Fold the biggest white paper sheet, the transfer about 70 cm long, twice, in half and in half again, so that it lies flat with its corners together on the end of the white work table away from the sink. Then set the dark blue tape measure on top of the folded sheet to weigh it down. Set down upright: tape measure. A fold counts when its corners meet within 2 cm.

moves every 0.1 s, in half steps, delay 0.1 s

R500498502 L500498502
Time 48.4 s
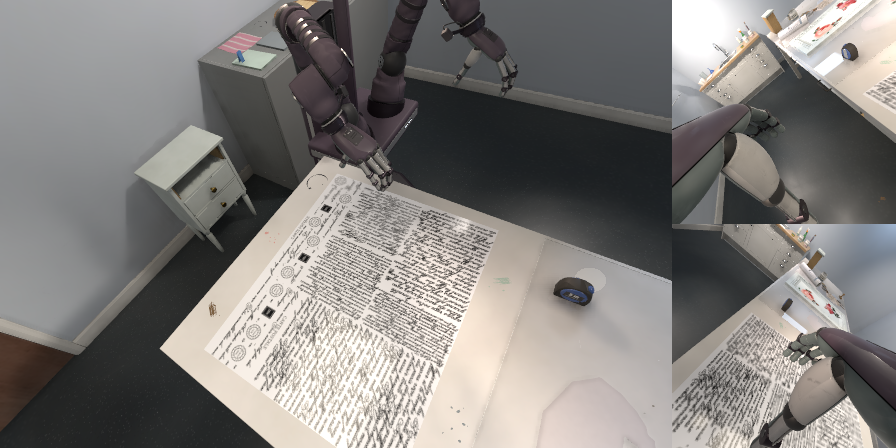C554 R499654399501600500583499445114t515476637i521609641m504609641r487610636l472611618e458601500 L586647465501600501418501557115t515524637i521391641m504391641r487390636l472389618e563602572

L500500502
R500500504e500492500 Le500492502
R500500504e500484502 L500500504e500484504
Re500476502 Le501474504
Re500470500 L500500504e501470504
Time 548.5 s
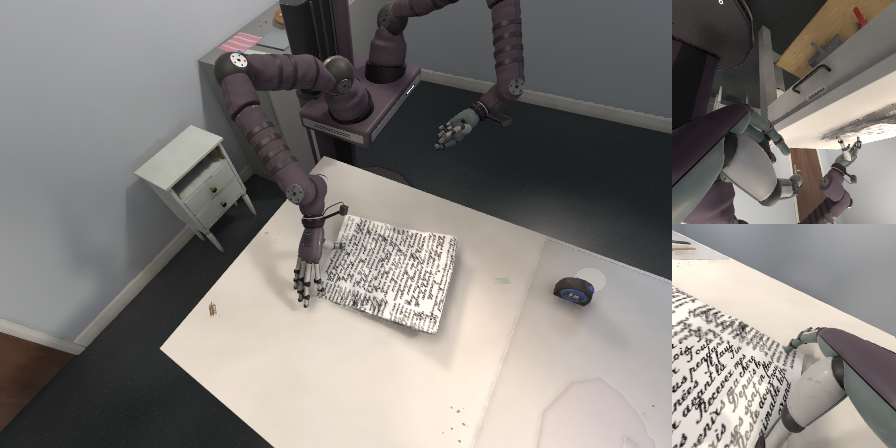C554 R470711359527595481458494409114t518457627i522616638m504671616r482661611l459636596e422605451 L563683452423477441538408487016t515481639i515435641m506465580r491468570l478468562e602601541

hold
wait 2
R501488504
R501466506
R502444502
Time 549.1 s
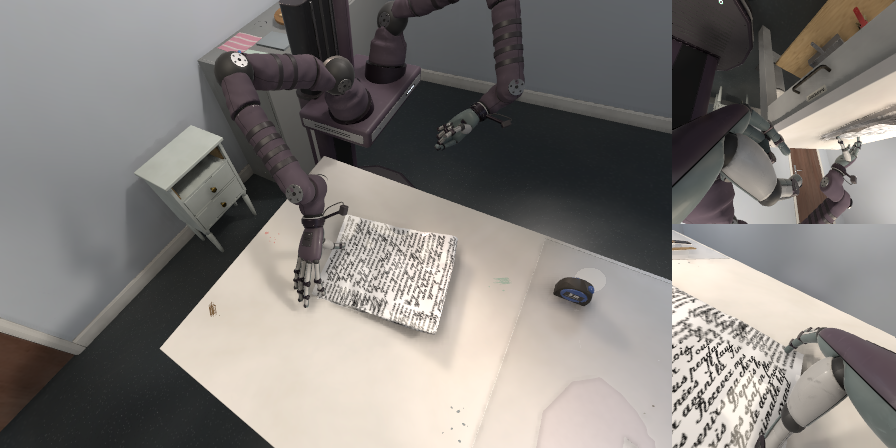C554 R470710359526595482458494409114t518457627i522616639m504671616r482661611l459636596e422603452 L563683452423477441538408487016t515481639i515435641m506465580r491468570l478468562e602602541

R504430500
R510430497
R525430495
R550430490
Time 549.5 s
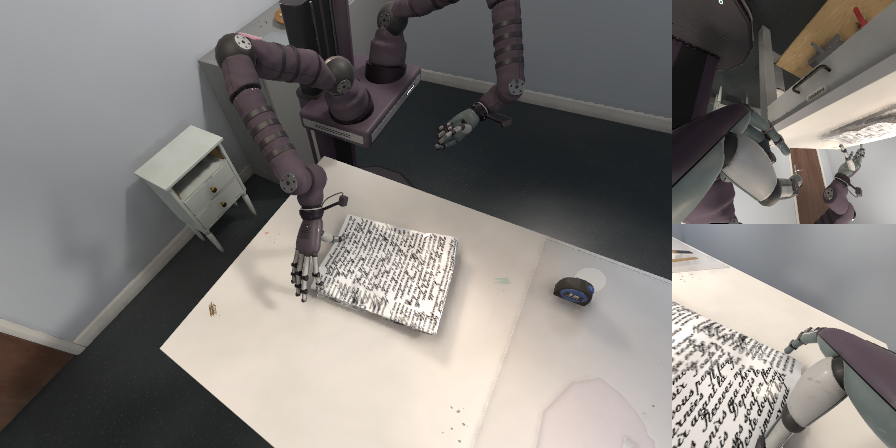C554 R471699359526595482458494409114t518457627i521615639m504671616r482661611l459636596e426596455 L563683452423477441538408487016t515481639i515435641m506465580r491468570l478468562e602601541

R570428484
R593432479
R608440477
R614456476
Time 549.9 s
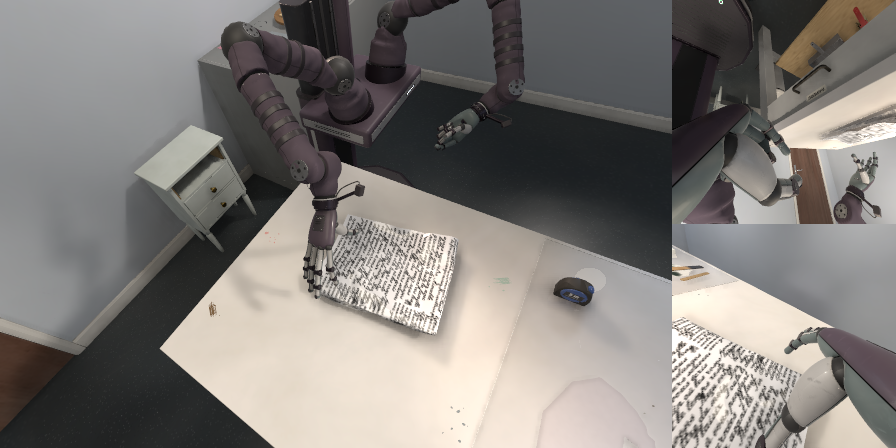C554 R484688355526595482458494409114t518457627i521615639m504671616r482661611l459636596e433590454 L563683452423477441538408487016t515481639i515435641m506465580r491468570l478468562e602601541

R612472477
R605488479
R601498482
R599500482
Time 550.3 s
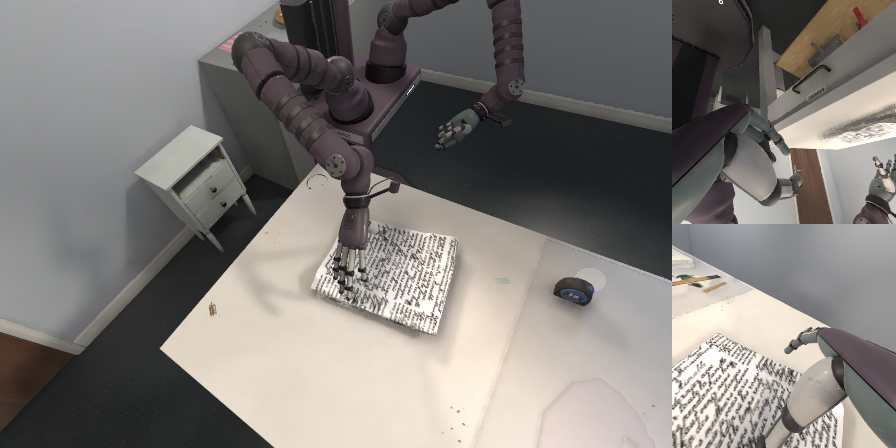C554 R504683351526595482458494409114t518457627i521615639m504671616r482661611l459636596e440592445 L563683452423477441538408487016t515481639i515435641m506465580r491468570l478468562e602601541

R597502484
R593504483
R589508483
R585510484
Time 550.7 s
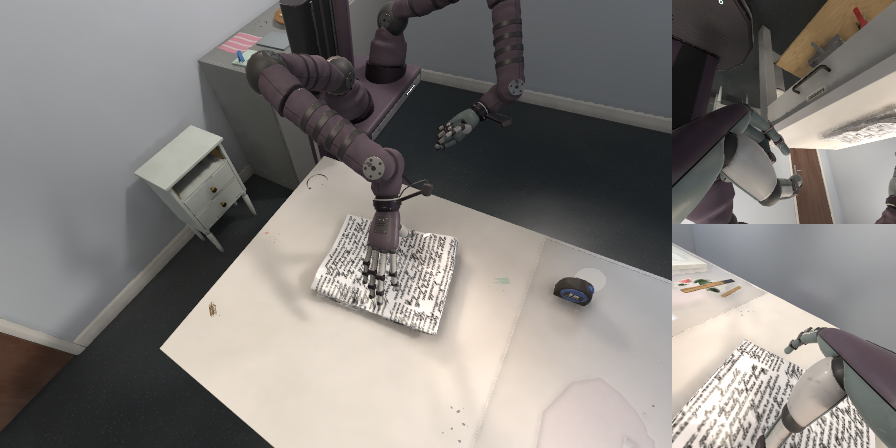C554 R521684347526595482458495409114t518457627i521615639m504671616r482661611l459636596e447598434 L563683452423477441538408487016t515481639i515435641m506465580r491468570l478468562e602601541

R578510485
R572510487
R560510489e548526468
R539506493
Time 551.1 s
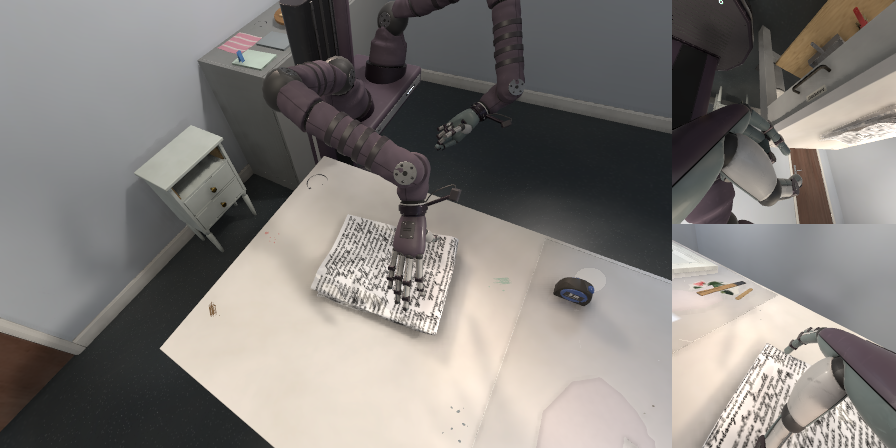C554 R536687344526595482458495409114t518457627i521615639m504671616r482661611l459636596e458607425 L563683452423477441538408487016t515481639i515435641m506465580r491468570l478468562e602601541

R518500498
hold
hold
hold
hold
